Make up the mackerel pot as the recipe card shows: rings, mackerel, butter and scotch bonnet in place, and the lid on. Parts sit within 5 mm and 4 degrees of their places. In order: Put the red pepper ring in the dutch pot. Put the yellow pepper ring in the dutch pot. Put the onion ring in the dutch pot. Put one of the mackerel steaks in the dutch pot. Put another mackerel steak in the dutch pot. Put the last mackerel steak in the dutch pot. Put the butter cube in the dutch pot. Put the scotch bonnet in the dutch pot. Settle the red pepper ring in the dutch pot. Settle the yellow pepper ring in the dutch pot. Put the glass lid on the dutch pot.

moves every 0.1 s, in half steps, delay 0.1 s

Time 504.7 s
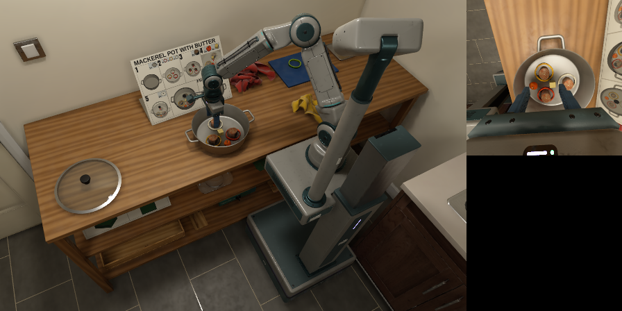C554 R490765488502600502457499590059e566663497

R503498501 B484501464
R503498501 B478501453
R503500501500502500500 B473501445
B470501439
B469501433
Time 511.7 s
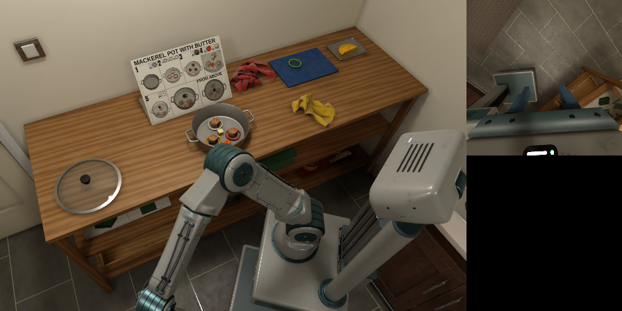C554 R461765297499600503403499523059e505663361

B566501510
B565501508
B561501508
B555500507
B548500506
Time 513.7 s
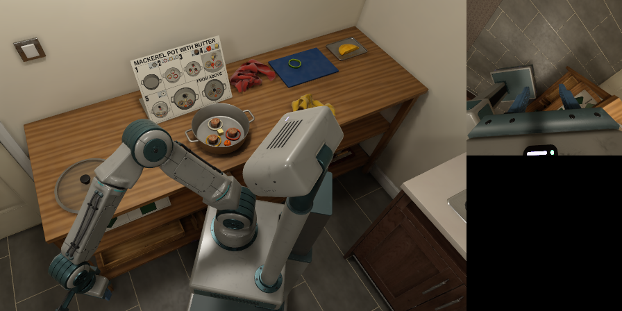C554 R409764321499600502403499525059e457660378

R462502594500520500500
R462502594500522500500
R463500596500524500500
R462500594502526499500e505504540
R462504594502526499500
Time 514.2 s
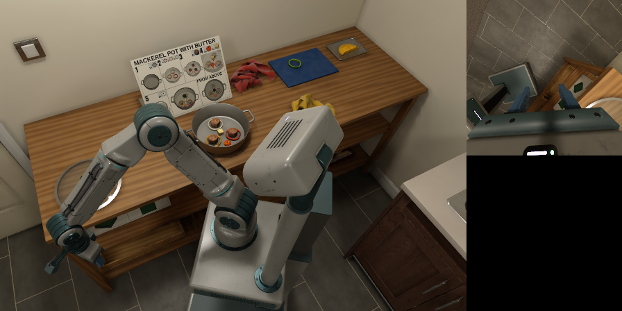C554 R400765344500600502409499542059e460659387

R463504596500528500500
R463502596500528500500
R463504596500528500500
R458506596500528500500
R461508597501528502500
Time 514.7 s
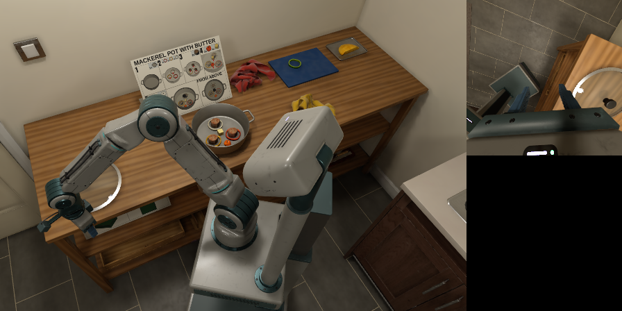C554 R389766373501600502425500566059e460662398

R463508596503526501500
R465508595502526499500
R464508594500526500500
R463512592500524500500e483528541
R464514589500522500500
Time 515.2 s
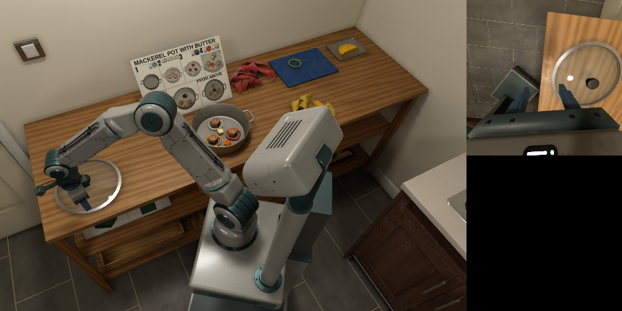C554 R379768398502600502443500582059e456668407

R462518590501520502500
R462520590501518502500
R461524588500514500500
R460530582500510500500
R467536568
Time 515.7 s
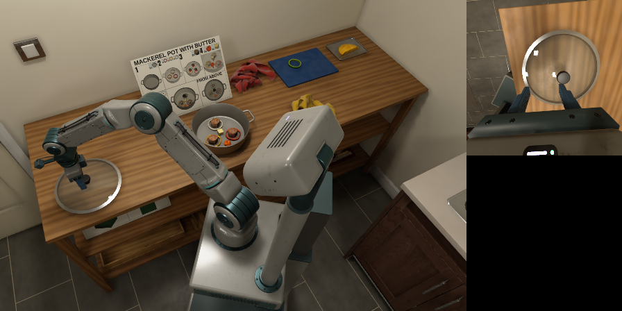C554 R370773420502600501455500589059e451677415

R476538553
R486536533
R494530516
R498516505
R501506502
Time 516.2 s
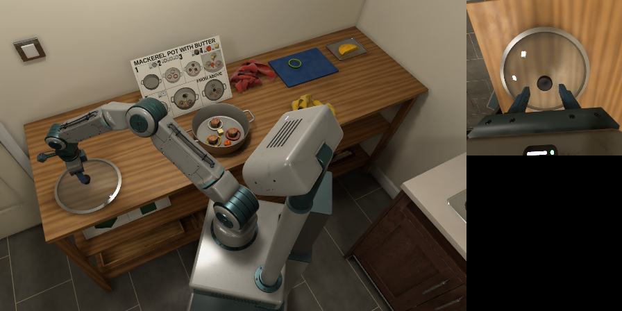C554 R366782430502600501456500590059e445687420

hold
hold
R500508500
R500518500
R501526502
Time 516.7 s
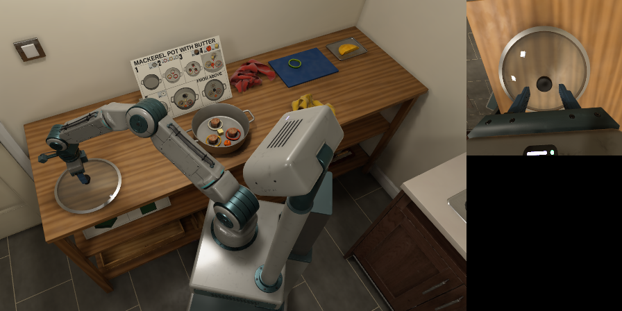C554 R366784430502600502456499590059e445688420

R501530502
R500534500
R499534498
R500528500
R498518501
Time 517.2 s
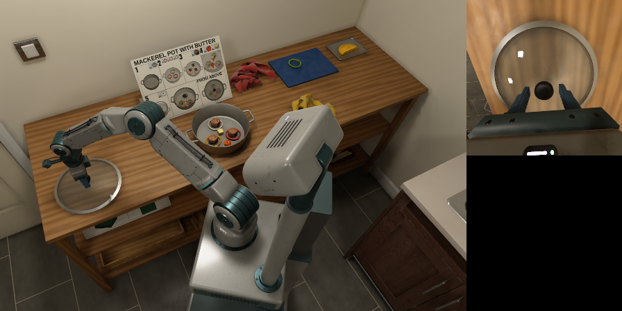C554 R366793430502600502456499590059e442692421

R500510500
R500504500
hold
hold
R500500500500500500460
R500498500500500500460
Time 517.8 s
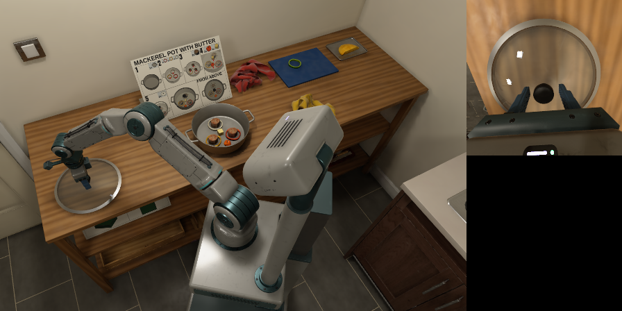C554 R366794430502600502456499590059e442693421

R500498500500500500460
R500498500500500500490
R500498500500500500490
R500498500500500500490
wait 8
R500486500
R503472501
R505458502e516480501
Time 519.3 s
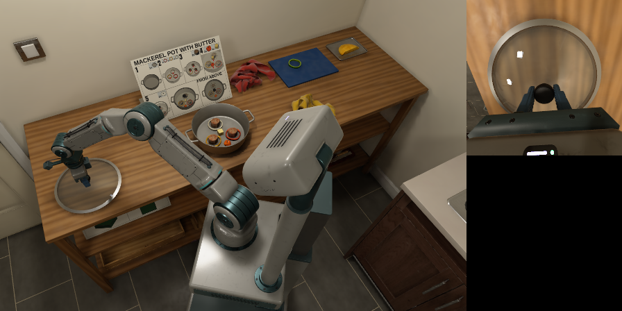C554 R366794430502600501456500590037e442693421

R510446502
R513436505
R524432509
R539432513
R550432519
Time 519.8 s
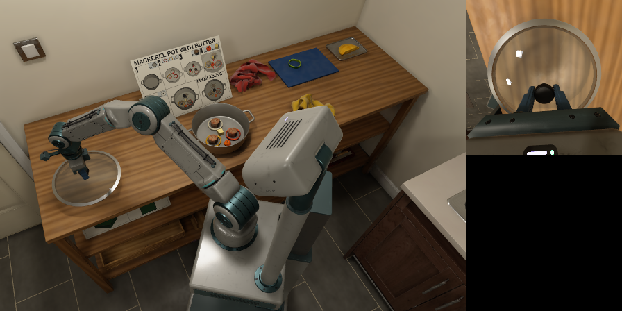C554 R370778432502600501456500590037e451682421

R563440526
R571452531
R578462535
R579470539
R582478540502500499500e565464508
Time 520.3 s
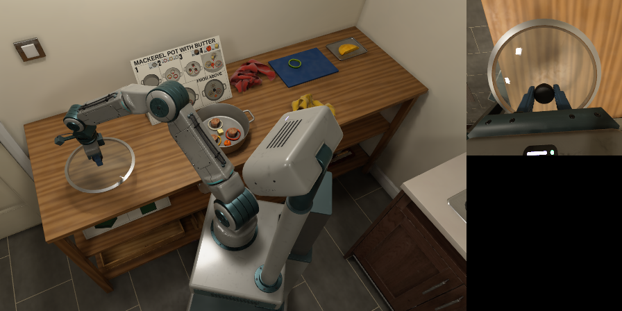C554 R386766438502600501456499590037e464671421

R584484539
R586486540
R585486540
R583486541
R582484544
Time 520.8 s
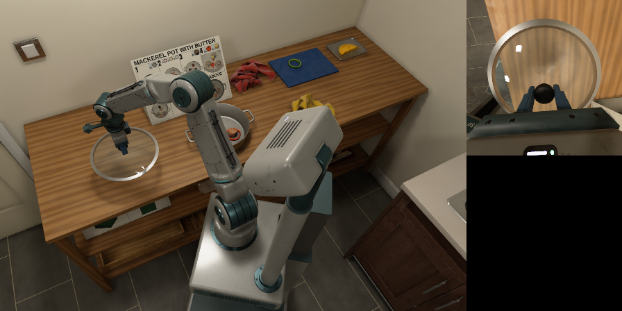C554 R408762449501600502456499590037e481662422

R583486541
R583490541
R584494543
R583496546
R584496545
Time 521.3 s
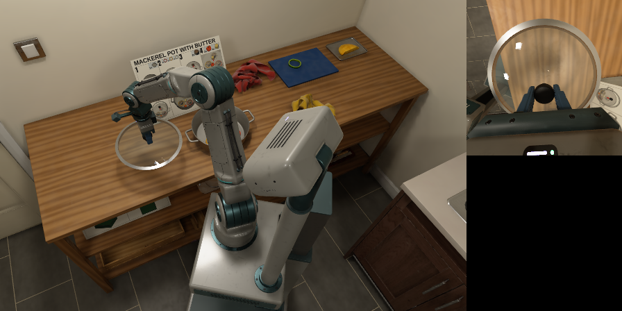C554 R431760460502600502456499590037e494656420

R584496543
R582496544
R582498544
R580500545e539500509
R578500546
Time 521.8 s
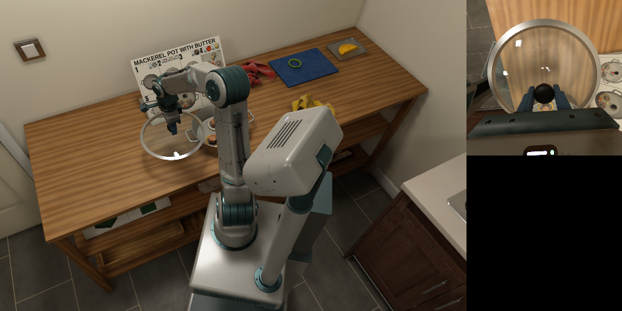C554 R455761473502600502456499590037e507654419

R580502549
R580502549
R580502549
R579504547
R577508548
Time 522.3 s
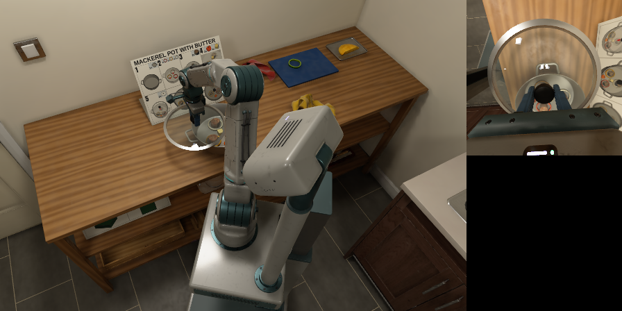C554 R476762486502600502456499590037e515656423

R574512545
R567516540
R558518535
R546520528
R532522523
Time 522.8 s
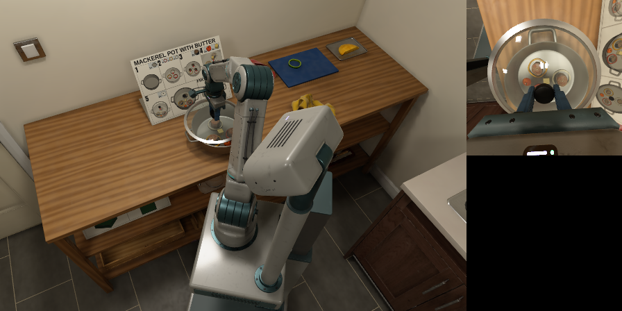C554 R494767497502600502456499590037e522660429

R519522513
R509516505
R503508501
hold
hold
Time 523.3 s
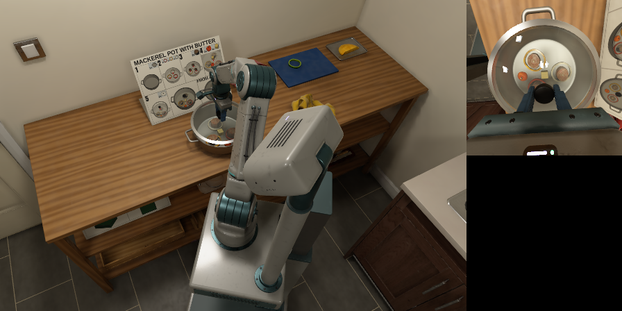C554 R498772499502600502456499590037e523663432

hold
hold
R497500499
R497504499
R497506499
R499504498
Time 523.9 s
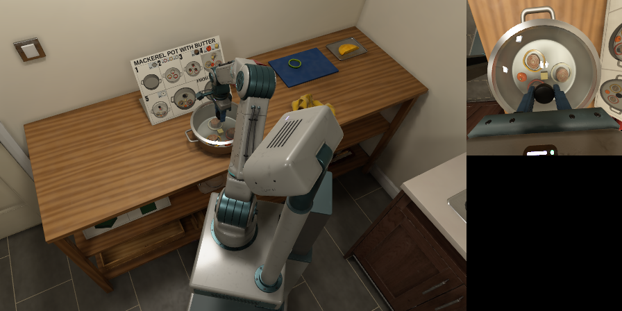C554 R498773499502600502456499590037e523663432

R500504500
R500504500
R500504500
R501504497
R501502497
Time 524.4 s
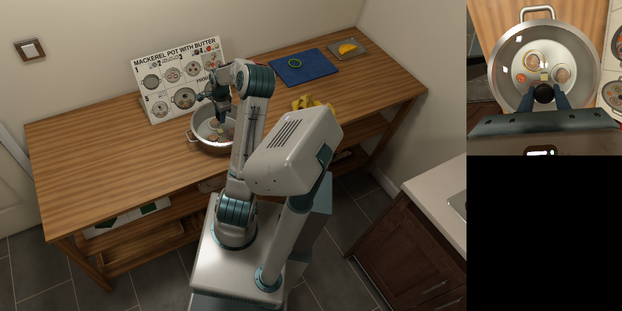C554 R498775499502600502456499590037e523664433

R502502499
R500502500
R500504500
R500504500
R500504500
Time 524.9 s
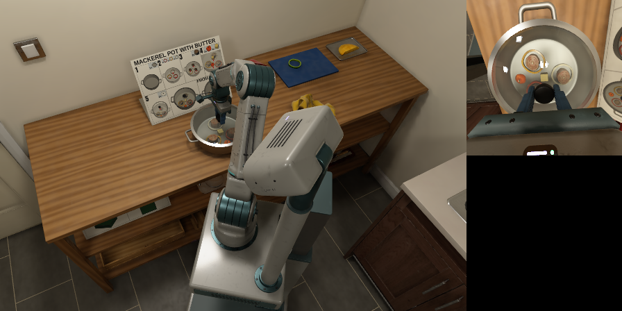C554 R498777499502600502456499590037e523664434

R499502498
R499504498
R500496500
hold
hold
hold
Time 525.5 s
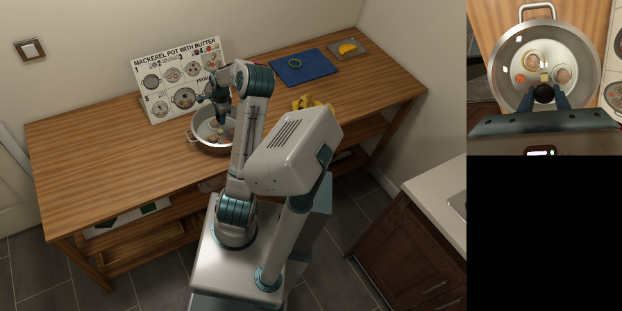C554 R498777499502600502456499590037e523665434

hold
hold
R499498498
R499500498
R500502500
hold
hold
R500504500
R500506500
hold
R498508501
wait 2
R500508500500500500518
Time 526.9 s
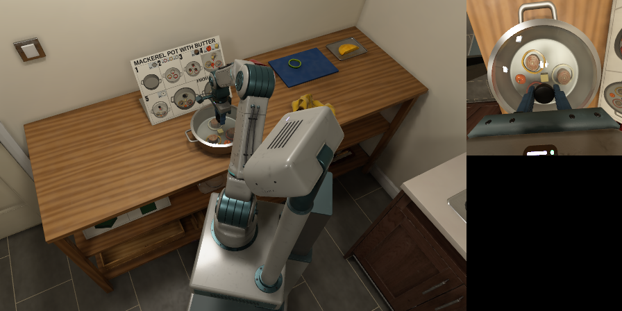C554 R498777499502600502456499590037e523665435

R500506500500500500539
hold
hold
hold
hold
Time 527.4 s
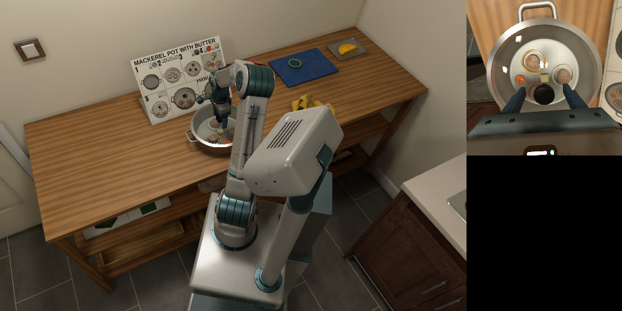C554 R498778499502600502456499590076e523665435

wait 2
R500484500
R500466500500500500510
R499446498
R496432495500500500512
R492418488
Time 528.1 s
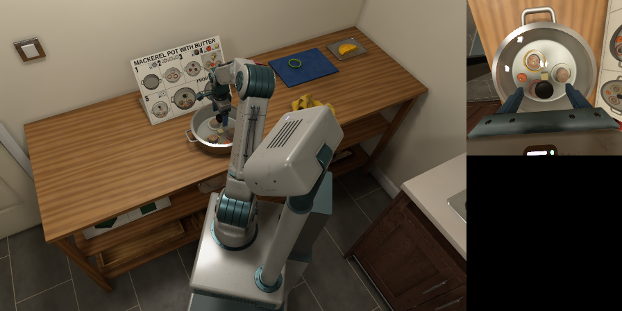C554 R497771499502600502456499590086e523662432

R487408475500500500512
R476414456
R463430438
R454452424
R448470416
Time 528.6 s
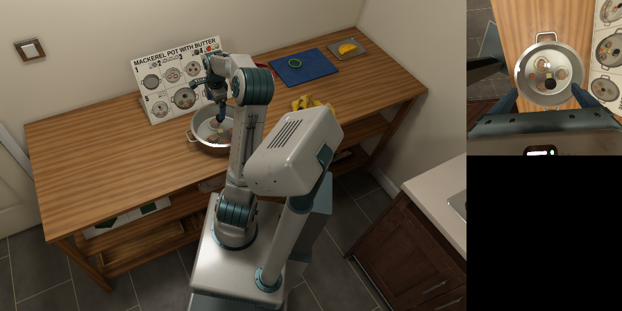C554 R492750490502600502456499590110e519652416

R443484414
R444492416
R453494427
R463496438
R472498453
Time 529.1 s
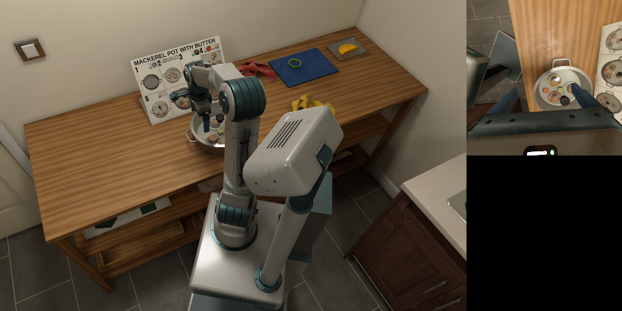C554 R478745468502600502456499590110e512646398

R479498468
R490498483
R498500495
hold
hold
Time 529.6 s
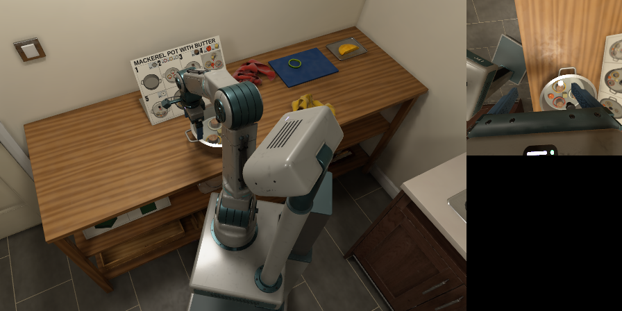C554 R473744461502600502456499590110e510644392

hold
hold
hold
R500502500
hold
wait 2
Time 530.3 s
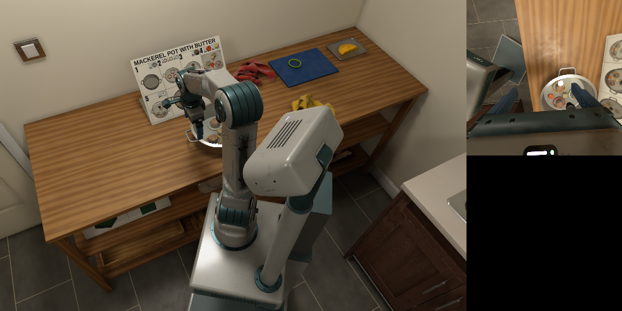C554 R473745461502600502456499590110e510644393

hold
hold
hold
hold
hold
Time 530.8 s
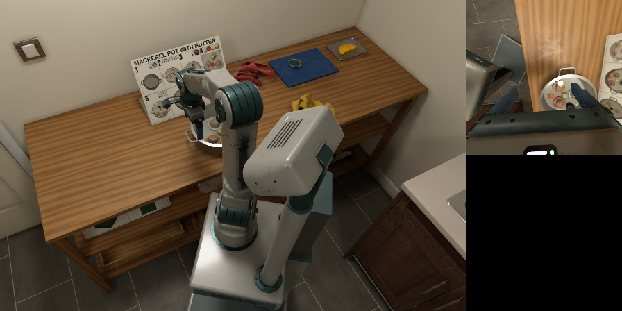C554 R473745461502600502456499590110e510644393

hold
hold
hold
hold
hold
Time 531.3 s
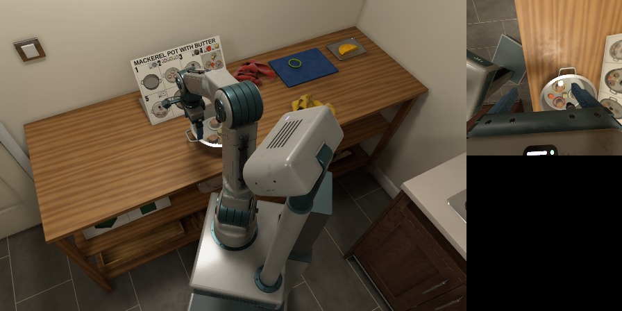C554 R473745461502600502456499590110e510644393

done
